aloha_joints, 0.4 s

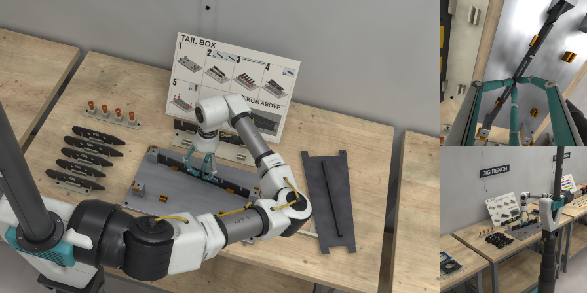R joints 59 48 -64 95 -106 94 52, 489 -193 55, -7 4 -100, -99 15 7, 11, tips 0 -7 199, 13 8 200, -12 8 201. Torso joints 479. Base. Camera -379 -410 1446, 57 11 -81, 27 -96 6
[1.028, 0.832, -1.125, 1.665, -1.855, 1.648, 0.902, 0.07, 0.000, -0.007, 0.199, 0.013, 0.008, 0.200, -0.012, 0.008, 0.201, 0.479, 0.000, 0.000, 0.000]

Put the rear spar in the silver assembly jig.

[1.109, 0.795, -1.107, 1.596, -1.827, 1.718, 0.854, 0.18, 0.000, -0.020, 0.200, 0.021, 0.012, 0.200, -0.018, 0.011, 0.200, 0.479, 0.000, 0.000, 0.000]
